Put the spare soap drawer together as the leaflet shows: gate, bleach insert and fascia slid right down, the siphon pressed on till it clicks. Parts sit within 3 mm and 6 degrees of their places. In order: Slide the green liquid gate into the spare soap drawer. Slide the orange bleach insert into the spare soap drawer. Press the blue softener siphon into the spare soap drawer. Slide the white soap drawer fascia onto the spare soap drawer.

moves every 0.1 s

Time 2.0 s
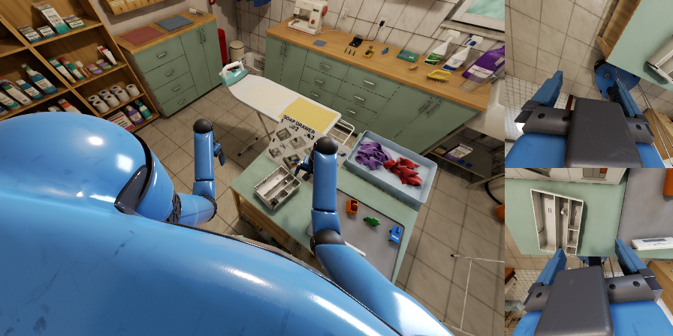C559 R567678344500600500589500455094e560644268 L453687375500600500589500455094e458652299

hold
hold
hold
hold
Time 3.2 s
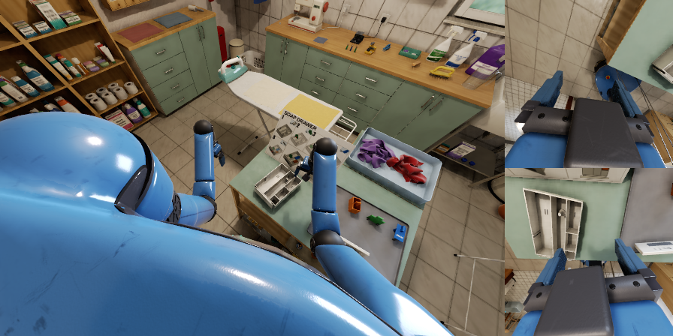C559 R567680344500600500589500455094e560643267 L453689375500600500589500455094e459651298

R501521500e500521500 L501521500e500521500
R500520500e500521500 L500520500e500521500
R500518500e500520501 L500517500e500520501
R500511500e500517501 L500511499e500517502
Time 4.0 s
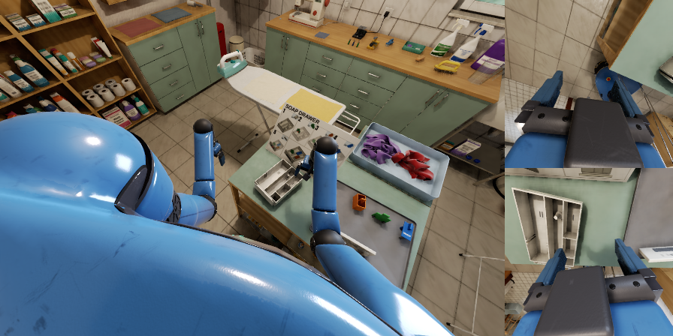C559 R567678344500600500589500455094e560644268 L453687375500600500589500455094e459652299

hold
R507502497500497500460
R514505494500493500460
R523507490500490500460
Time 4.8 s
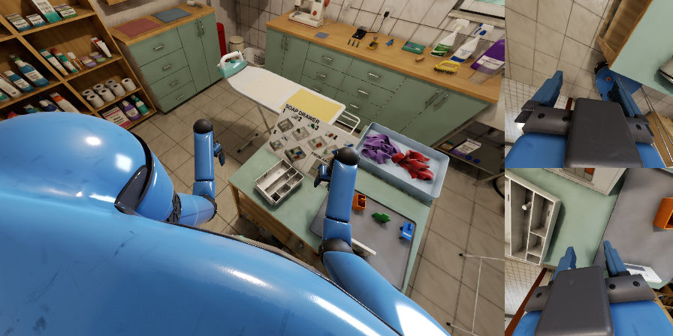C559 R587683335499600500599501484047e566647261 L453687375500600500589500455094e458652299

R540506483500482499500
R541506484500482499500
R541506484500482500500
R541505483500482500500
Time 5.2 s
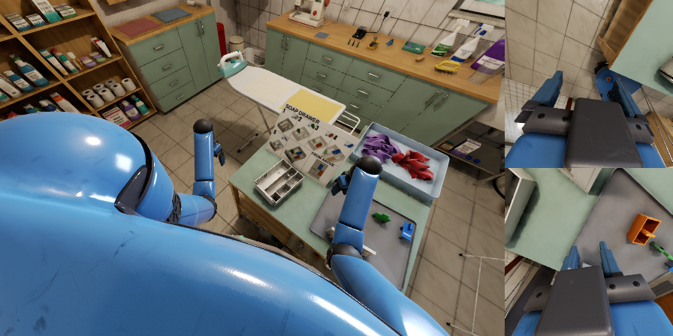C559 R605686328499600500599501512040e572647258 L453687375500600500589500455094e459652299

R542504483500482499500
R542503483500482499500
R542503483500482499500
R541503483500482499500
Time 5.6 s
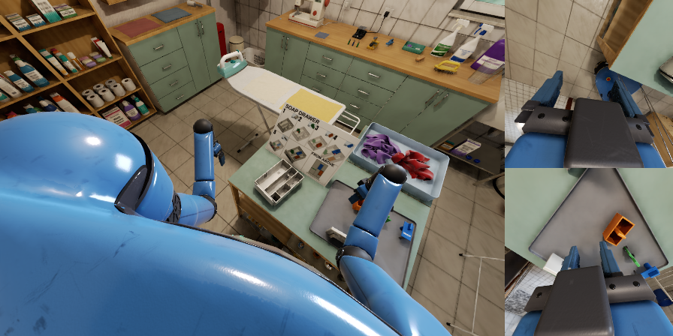C559 R623687321500600501592500539040e579647256 L453687375500600500589500455094e458652299

R541503483500482500500
R542504484500482500500
R542505484500482499500
R543505484500482499500
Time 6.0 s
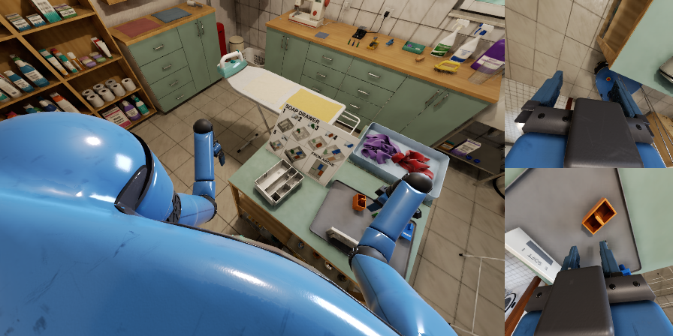C559 R641690313499600500578500562040e587644255 L453687375500600500589500455094e458652299

R542505484500483499500
R538506486500484499500
R533508489500486499500
R524509492500490500500
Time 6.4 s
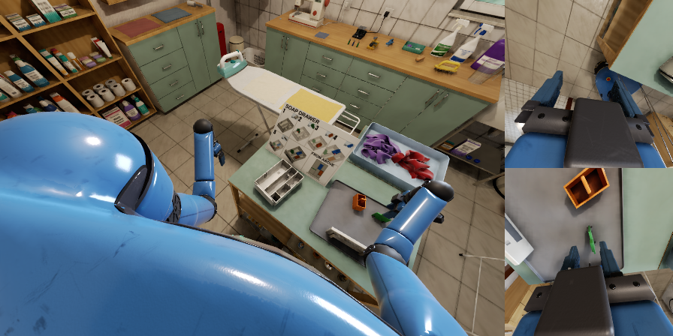C559 R657693308500600500562500578040e596640256 L453687375500600500589500455094e458652299

R516508494500494500500
R508505497500497499500
hold
hold
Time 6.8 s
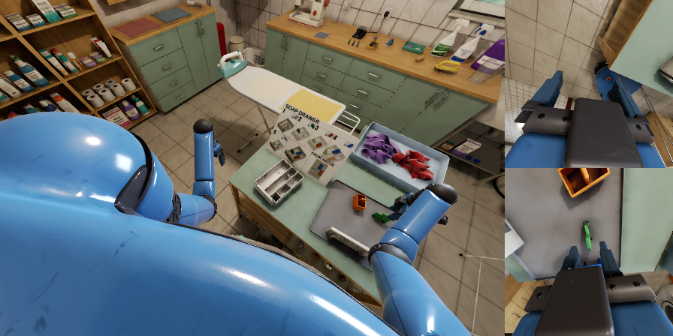C559 R660695307500600500559500581040e598638256 L453687375500600500589500455094e458652299

R499500500500500500500
R499501500500500500490
R500503500
R500507500
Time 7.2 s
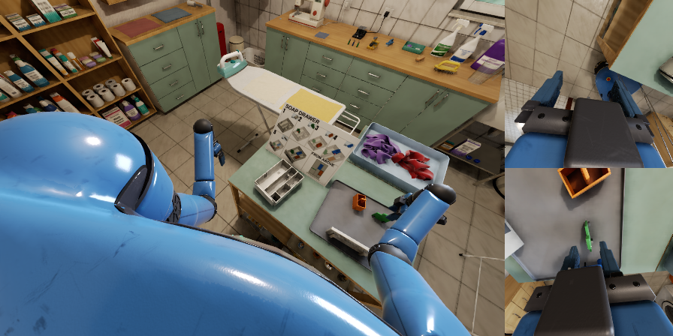C559 R660696307500600500559500581040e598638256 L453687375500600500589500455094e458652299

R500512500
R500515500
R500516499
R500516499
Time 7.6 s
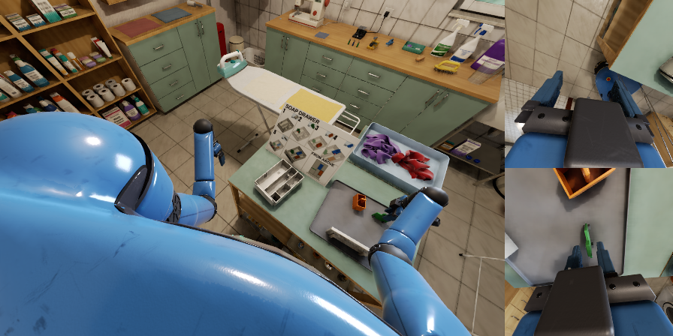C559 R660703306500600500559500581030e598638256 L453687375500600500589500455094e459652299

R499513500500500500500
R499509500
R500504500
R500501500
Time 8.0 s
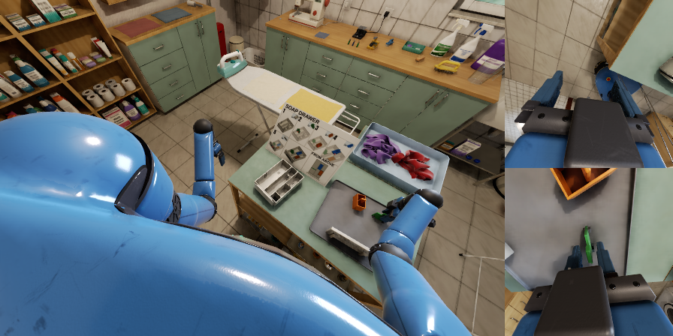C559 R660706307500600500559500581030e599638256 L453687375500600500589500455094e458652299

hold
R500500500500500500470
hold
hold
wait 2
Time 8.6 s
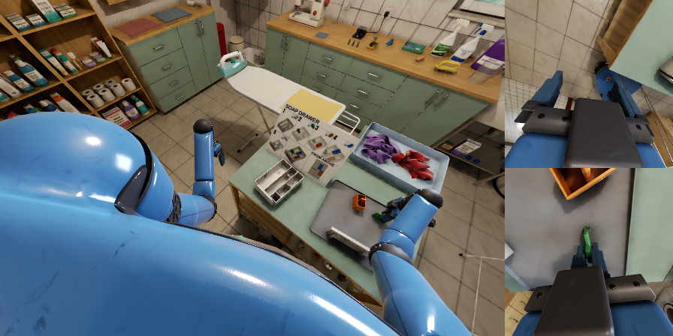C559 R660706307500600500559500581008e599638256 L453687375500600500589500455094e458652299

hold
hold
hold
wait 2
R500493500
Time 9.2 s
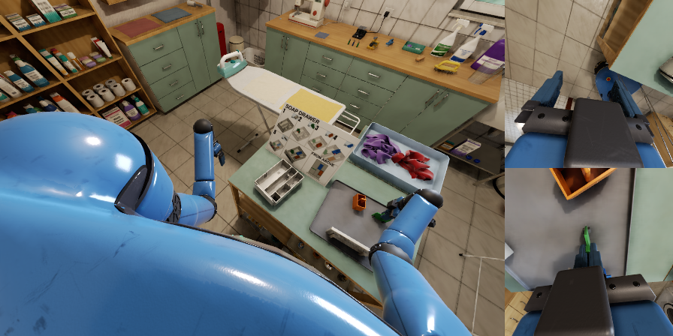C559 R660706307500600500559500581007e599638256 L453687375500600500589500455094e458652299

R500485500
R500477500
R498472500
R493465503
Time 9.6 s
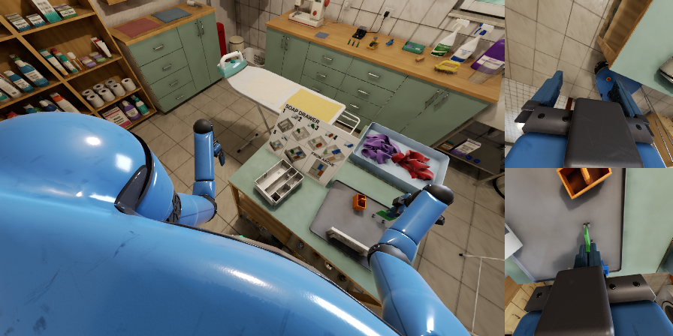C559 R659695307500600500559500581007e598639256 L453687375500600500589500455094e458652299

R485463506
R473472511500501501500
R463485514500502501500
R458494516499502500500
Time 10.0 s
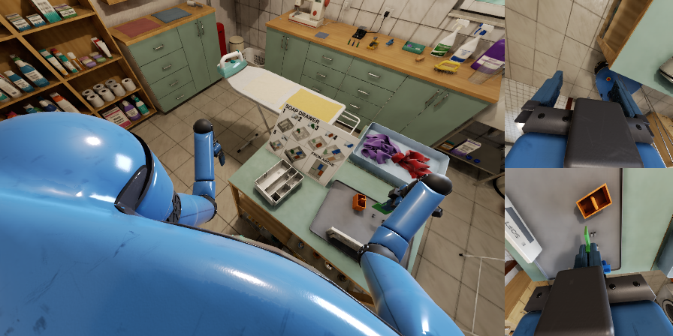C559 R647685312500600500560500580007e593641256 L453687375500600500589500455094e458652299

R457498518500502500500
R457500518500502501500
R457501517500502501500
R458501517500502500500
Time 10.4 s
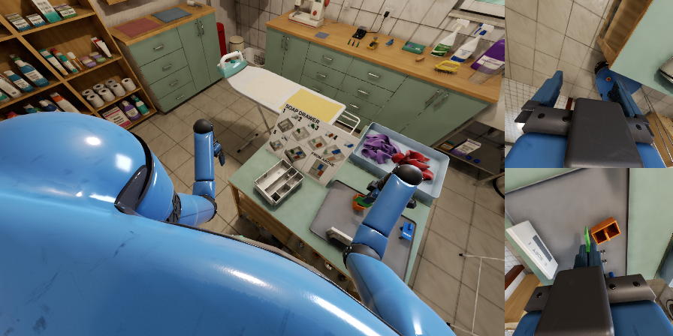C559 R628685320500600500563500578007e583645257 L453687375500600500589500455094e458652299

R457501516500502500500
R457500517500502501500
R457500517500502501500
R457500517500502500500
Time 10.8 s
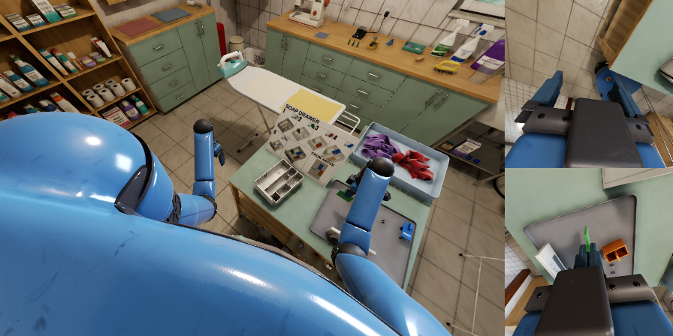C559 R609685327500600500565500576007e576646258 L453687375500600500589500455094e459652299

R457500517500502500500
R457500516501502501500
R457500516501502501500
R458500516500502500500
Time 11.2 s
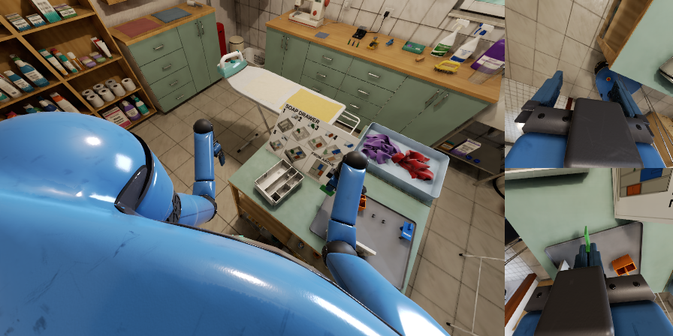C559 R590685335500600500568500574007e569647260 L453687375500600500589500455094e458652299

R457500517500502500500
R457500517500502501500
R457499517500502501500
R458499517500502500500
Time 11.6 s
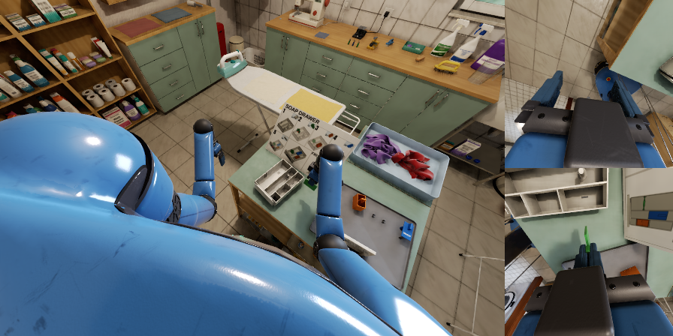C559 R571685342500600500570500571007e563645264 L453687375500600500589500455094e459652299

R458500517500502500500
R457500516501502501500
R457500516501502501500
R457500517500502500500
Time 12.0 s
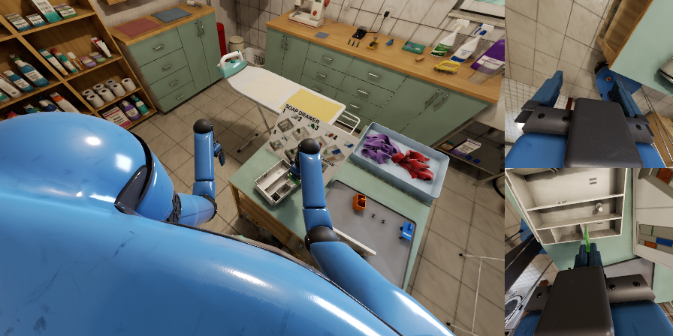C559 R552686349500600500572500569007e556642270 L453687375500600500589500455094e459652299

R456500517500502500500
R456500516500502500500
R458501516501502501500
R464503514
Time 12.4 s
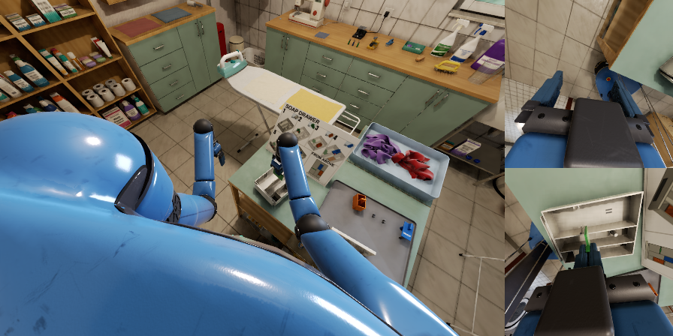C559 R534686357500600500574500567007e548637277 L453687375500600500589500455094e459652299

R471505511500501500500
R482508507500501500500
R490509504
R496506501
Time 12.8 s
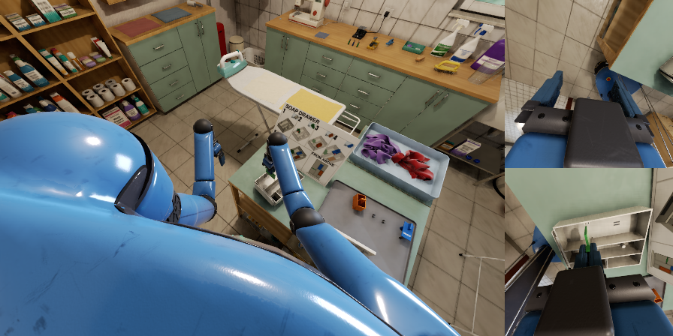C559 R526690360500600500575500566007e544633281 L453687375500600500589500455094e459652299

hold
hold
hold
R501501500
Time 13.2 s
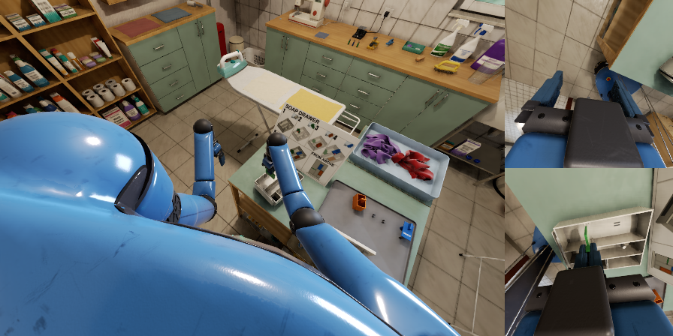C559 R526690359500600500575500566007e544633281 L453687375500600500589500455094e459652299

R501503501
R501505501
R501506500
R501505500
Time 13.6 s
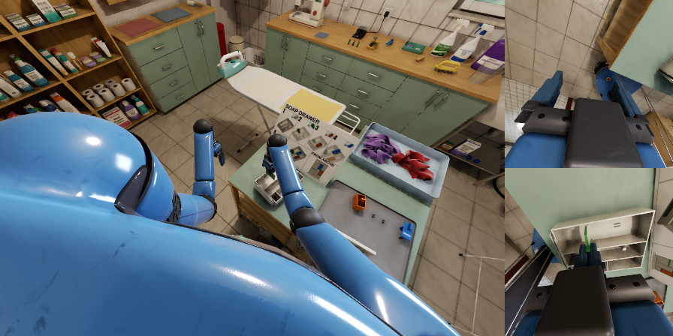C559 R527692360500600500575500566007e544633281 L453687375500600500589500455094e459652299

R501504500
hold
hold
hold
R500501500
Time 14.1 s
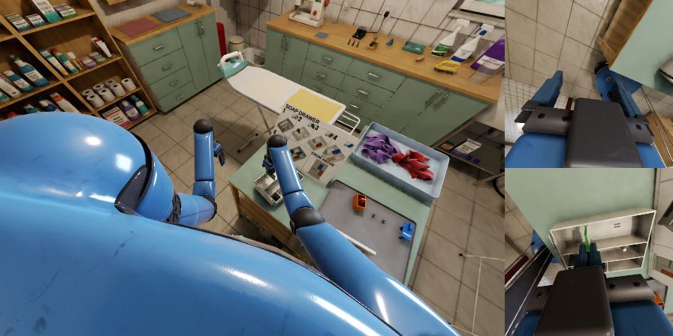C559 R527693360500600500575500566007e544633281 L453687375500600500589500455094e459652299

R500503500
R500504500
R500506499
R500508499
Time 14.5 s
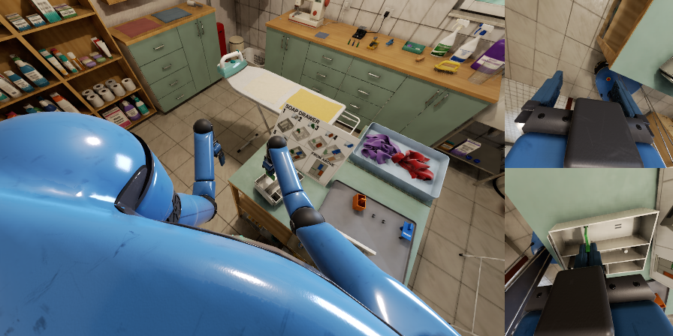C559 R527696360500600500575500566007e544633282 L453687375500600500589500455094e459652299

R500509500
R500508500
R500508500
R500508500
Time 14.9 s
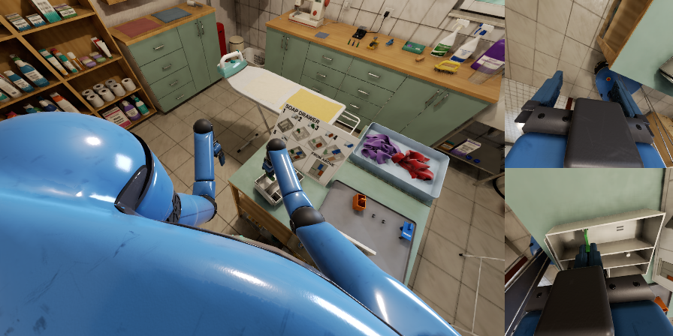C559 R527700360500600500575500566007e544632282 L453687375500600500589500455094e459652299

R500508500
R500508500
R500509500
R500509500
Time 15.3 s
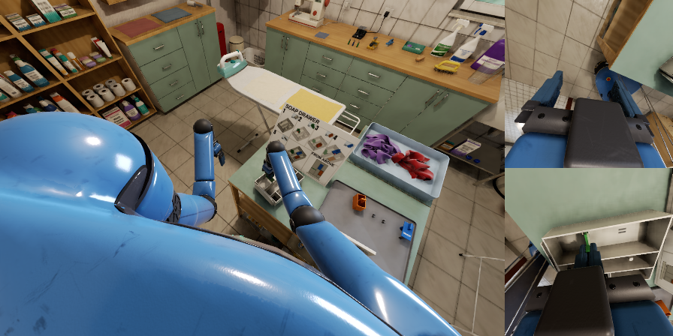C559 R527704360500600500575500566007e544632282 L453687375500600500589500455094e459652299

R500508500
R500507500
R500507500
R500505500
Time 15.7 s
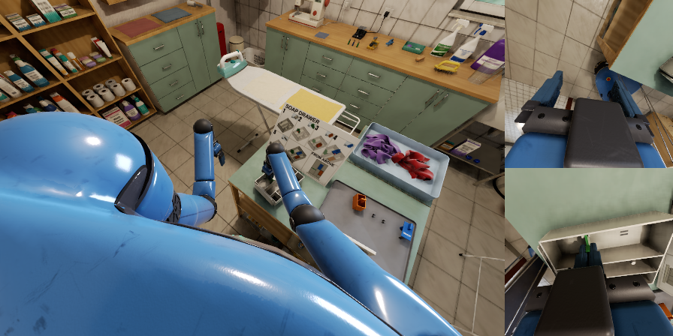C559 R527706360500600500575500566007e544631283 L453687375500600500589500455094e459652299

R500505500
hold
hold
R500506499500501500525
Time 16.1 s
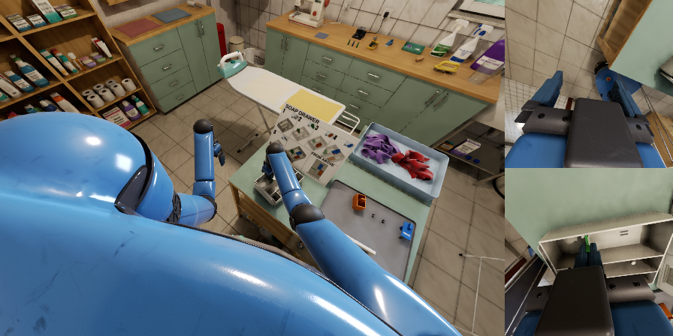C559 R527706361500600500575500566007e543631284 L453687375500600500589500455094e459652299

hold
R500506499500500500500
hold
hold
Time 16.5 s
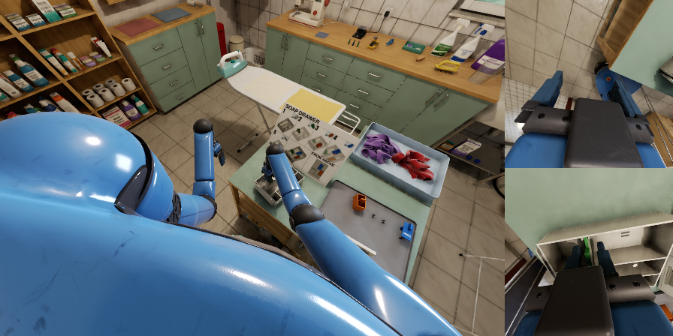C559 R527708360500600500575500566032e543631283 L453687375500600500589500455094e459652298

hold
R500498499
R500496500
R500493500
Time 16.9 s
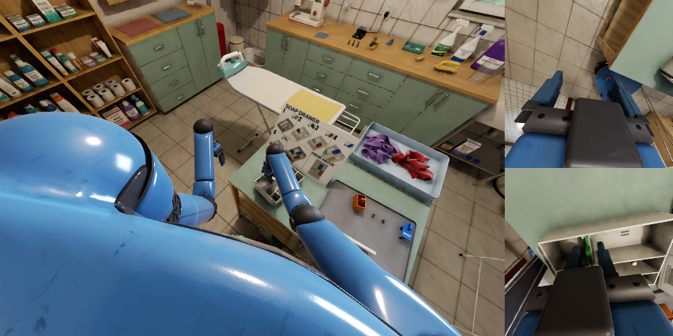C559 R527707360500600500575500566032e543631283 L453687375500600500589500455094e459652299

R500488500
R500485500
R500484500
R500484500
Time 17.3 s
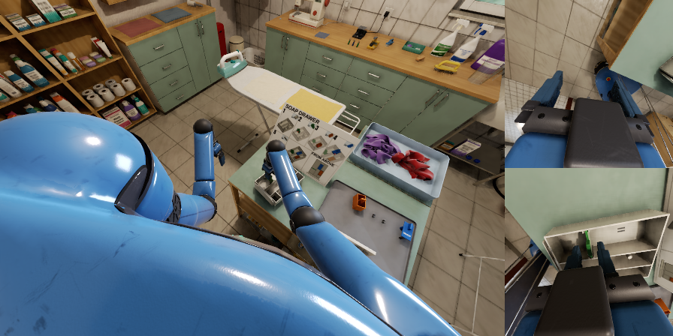C559 R527700360500600500575500566032e544632282 L453687375500600500589500455094e459652299

R500487500
R500491500
R501496499500500500500
hold
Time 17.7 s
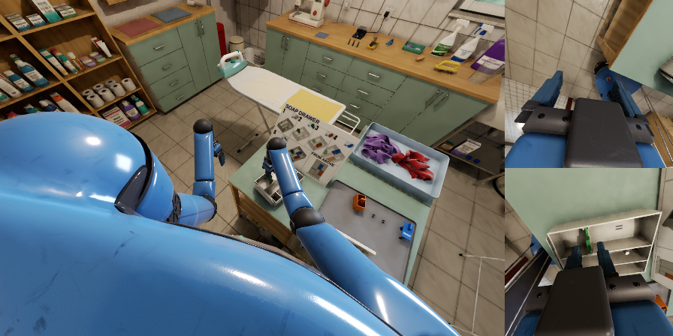C559 R527697360500600501575500566032e544633281 L453687375500600500589500455094e459652299

hold
hold
R505498498
R512496496500499500500
R520495494500498500500
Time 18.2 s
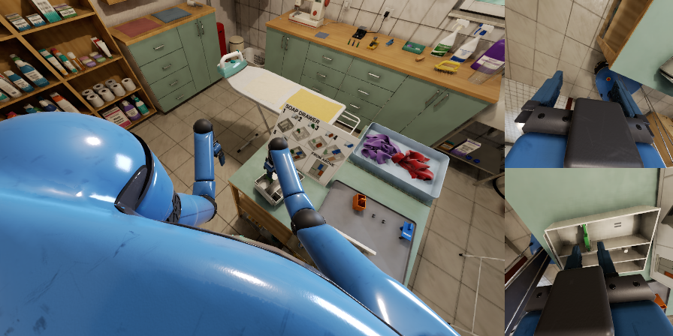C559 R529696359500600500575500566032e545634280 L453687375500600500589500455094e459652299

R527494492500497500500
R535493489500496500500
R541493487500495500500
R543494487500495500500
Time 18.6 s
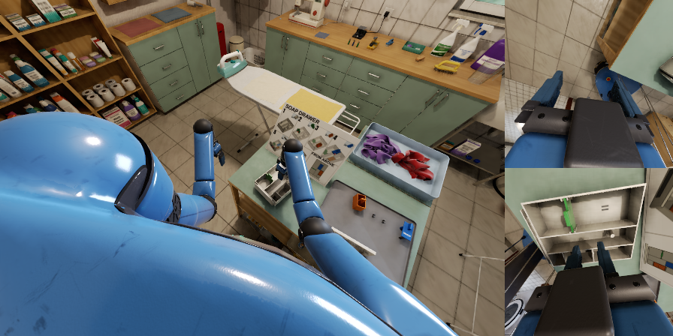C559 R544693355500600501571500571032e552639274 L453687375500600500589500455094e459652299

R542494487500494500500
R542495487500494500500
R543496486500495499500
R543497487500495499500
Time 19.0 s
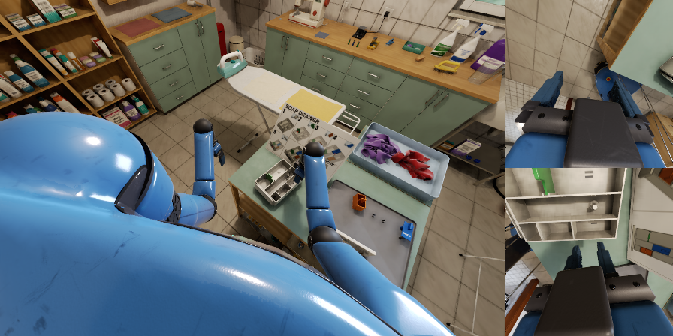C559 R563691349499600501565499576032e559643269 L453687375500600500589500455094e459652299

R543498487499494500500
R543498487499494500500
R543498487500494499500
R543499487500494499500
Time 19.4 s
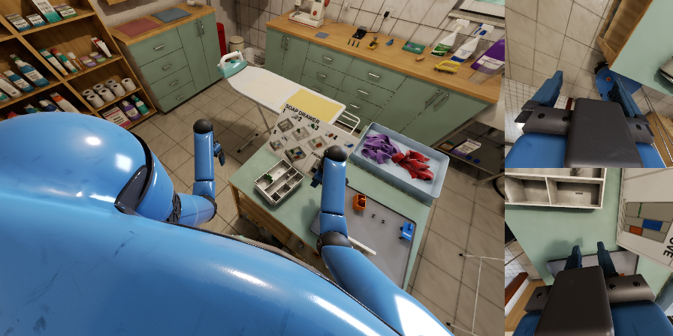C559 R582690343499600501557500582032e566644265 L453687375500600500589500455094e458652299

R543499487500494500500
R543499487500494500500
R543500487500494499500
R543501487500494499500
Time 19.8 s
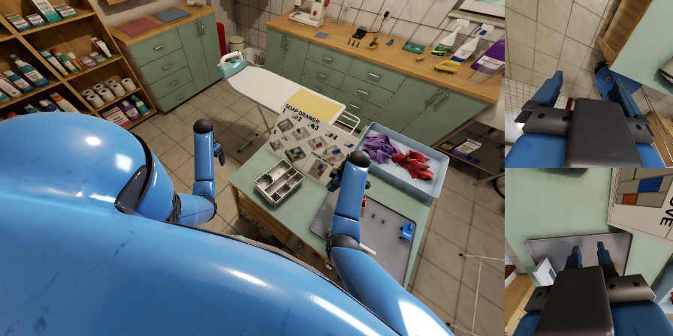C559 R601690337499600501549500587032e573644263 L453687375500600500589500455094e459652299

R543501487500494499500
R543502487500494500500
R543503487500494500500
R543504487500495499500
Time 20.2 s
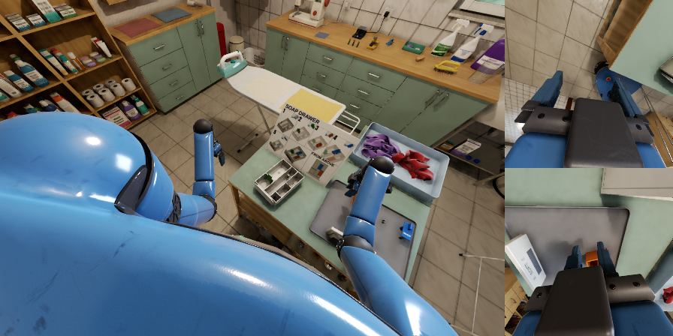C559 R620691332499600501541500591032e581643263 L453687375500600500589500455094e459652299

R542505487500495499500
R537506489500495499500
R530506491500496500500
R521505494
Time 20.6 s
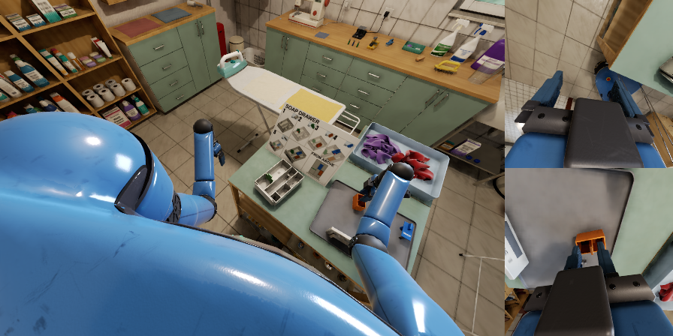C559 R636694327499600501534500594032e588640263 L453687375500600500589500455094e458652299

R514503496500499499500
R508502498
hold
hold
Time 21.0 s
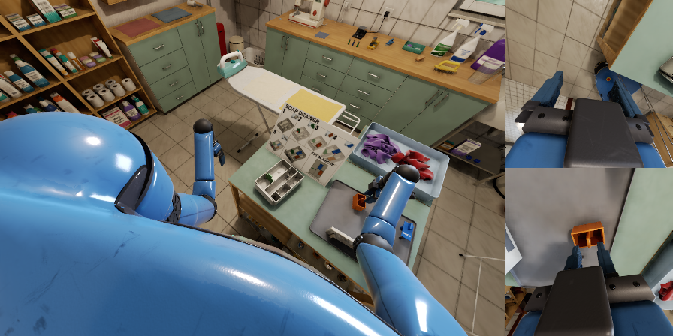C559 R640695326500600501533499594032e590639263 L453687375500600500589500455094e459652299

hold
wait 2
R499503500500500500494
R498506501
R498510501
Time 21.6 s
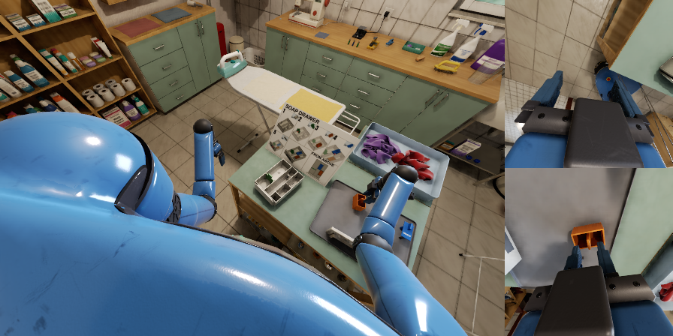C559 R640697326500600500533500594030e590639263 L453687375500600500589500455094e458652299

R499513501500499500500
R499515500
R499514500
R499511500
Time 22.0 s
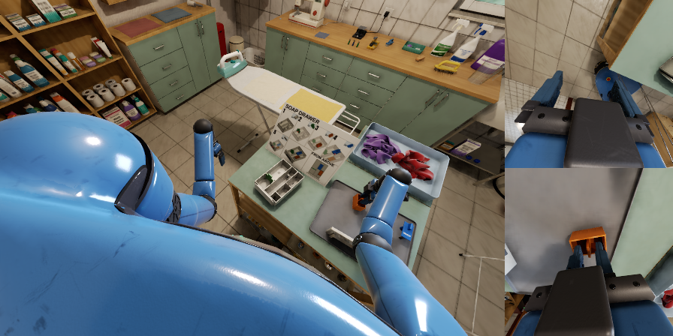C559 R639703326500600500533500595026e590639264 L453687375500600500589500455094e458652299

R499508500
R500504500
hold
hold
